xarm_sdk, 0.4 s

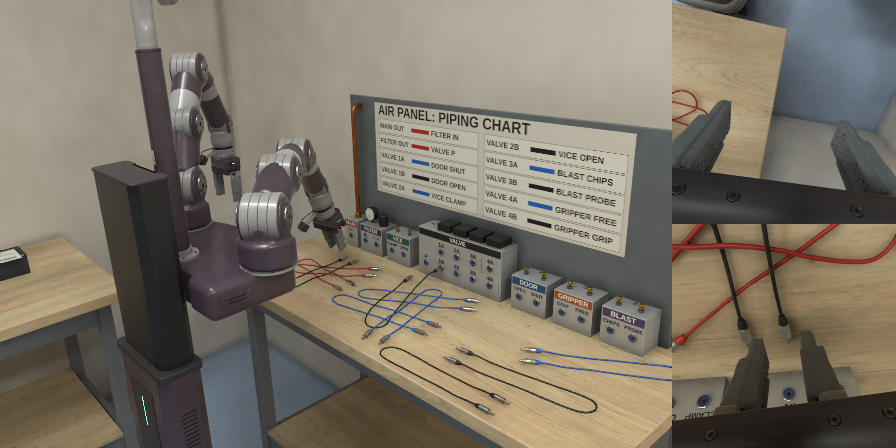R 546 176 65, 34 5 -94, -13 99 1, 32. L 325 431 236, 0 0 -100, 0 100 0, 94. Base. Camera -624 -1283 802, 59 73 -34, 76 -64 -6
right.set_servo_cartesian([546.3, 175.8, 65.0, 179.4, 20.0, -172.9])
right.set_gripper_position(285)
left.set_servo_cartesian([324.9, 430.8, 235.6, -179.9, -0.1, 180.0])
left.set_gripper_position(850)
base.move(0.0, 0.0, 0.0)

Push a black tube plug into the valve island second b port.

right.set_servo_cartesian([556.8, 177.7, 41.5, 179.1, 20.1, -172.3])
left.set_servo_cartesian([325.1, 430.8, 235.5, -179.9, -0.1, 180.0])
